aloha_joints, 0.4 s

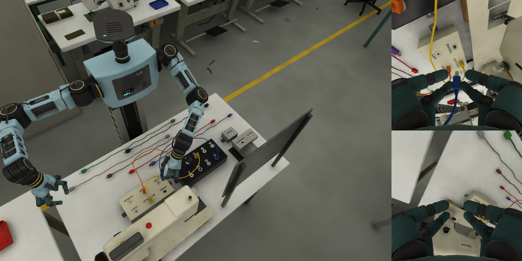R joints 94 101 -82 99 100 -89 -127, 390 -522 297, 21 15 -97, -57 82 0, 20, tips 19 -19 109, 19 18 108, -19 21 131, -19 -21 131. L joints 61 8 -62 73 -110 72 32, 533 -100 185, 9 -52 -85, 92 -29 27, 24, tips 19 20 109, 19 -20 109, -19 -13 131, -19 13 130. Torso joints 762. Base. Camera 959 -329 1306, -41 38 -83, 61 79 6
[1.071, 0.138, -1.088, 1.272, -1.927, 1.262, 0.564, 0.21, 0.019, 0.020, 0.109, 0.019, -0.020, 0.109, -0.019, -0.013, 0.131, -0.019, 0.013, 0.130, 1.636, 1.770, -1.440, 1.725, 1.745, -1.552, -2.210, 0.18, 0.019, -0.019, 0.109, 0.019, 0.018, 0.108, -0.019, 0.021, 0.131, -0.019, -0.021, 0.131, 0.762, 0.000, 0.000, 0.000]

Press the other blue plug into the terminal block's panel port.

[1.065, -0.018, -1.075, 0.914, -1.890, 1.224, 0.647, 0.21, 0.019, 0.020, 0.109, 0.019, -0.020, 0.109, -0.019, 0.002, 0.124, -0.019, -0.002, 0.124, 1.636, 1.771, -1.440, 1.726, 1.745, -1.553, -2.210, 0.19, 0.019, -0.019, 0.109, 0.019, 0.018, 0.109, -0.019, 0.021, 0.131, -0.019, -0.021, 0.131, 0.762, 0.000, 0.000, 0.000]
